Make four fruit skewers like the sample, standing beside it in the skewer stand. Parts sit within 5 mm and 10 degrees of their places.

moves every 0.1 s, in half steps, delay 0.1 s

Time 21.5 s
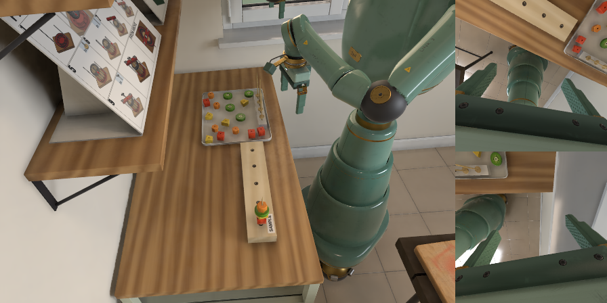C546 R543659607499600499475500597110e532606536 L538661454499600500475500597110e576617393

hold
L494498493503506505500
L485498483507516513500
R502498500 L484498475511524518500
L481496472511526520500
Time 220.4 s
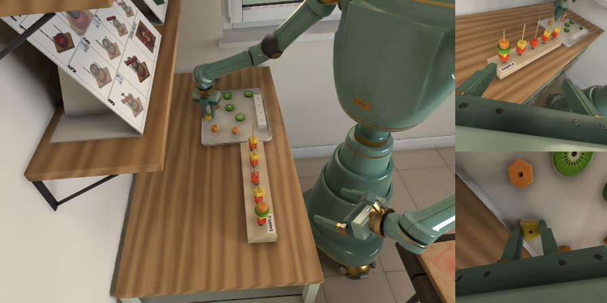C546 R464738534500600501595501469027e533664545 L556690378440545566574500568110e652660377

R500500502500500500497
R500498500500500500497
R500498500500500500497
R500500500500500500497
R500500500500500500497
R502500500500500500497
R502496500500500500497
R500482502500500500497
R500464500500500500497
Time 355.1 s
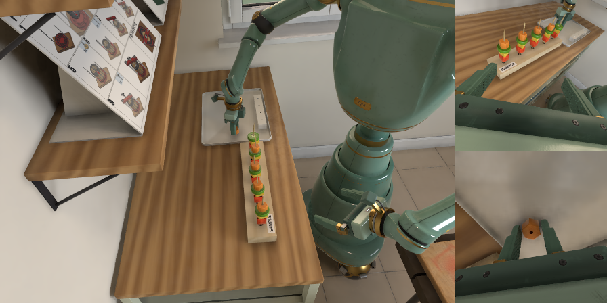C546 R492739508499600499529501596034e525648562 L556690378440545566574500568110e652660377

hold
R500498500500500500497
hold
R502500500500500500497
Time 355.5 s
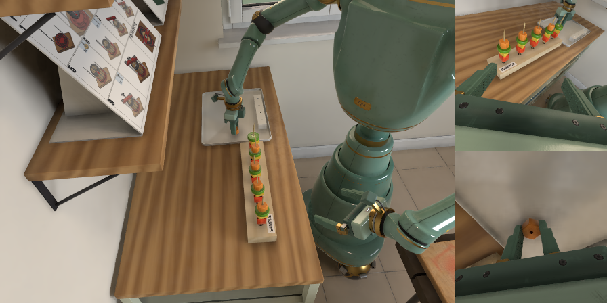C546 R492739508499600499529501596028e525648562 L556690378440545566574500568110e652660377

hold
hold
hold
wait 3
R500484500
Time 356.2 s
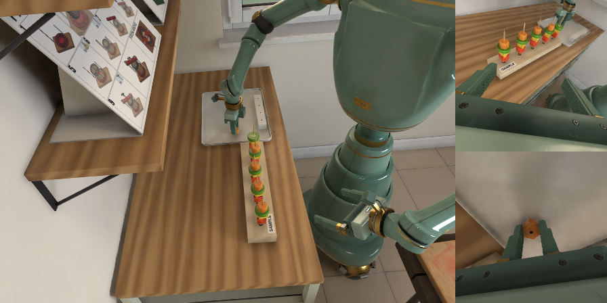C546 R492738508499600499529501596026e525648562 L556690378440545566574500568110e652660377

R500464500
R500448500
R501438498
R502432493
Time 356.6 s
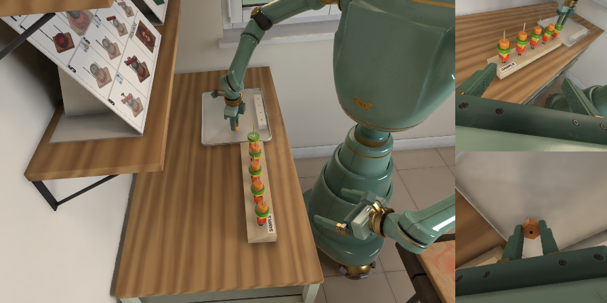C546 R492732507499600499529501596026e524644564 L556690378440545566574500568110e652660377

R506428484
R508426475502496500500
R511424468502494500500
R514424464500494500500
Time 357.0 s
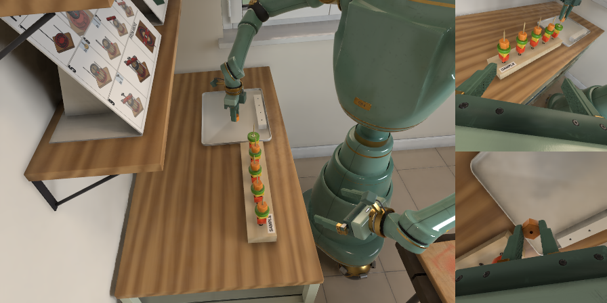C546 R493716504499600500528501596026e521637567 L556690378440545566574500568110e652660377

R517424461
R519424458500496498500
R521430453500494498500
R526444440500494500500
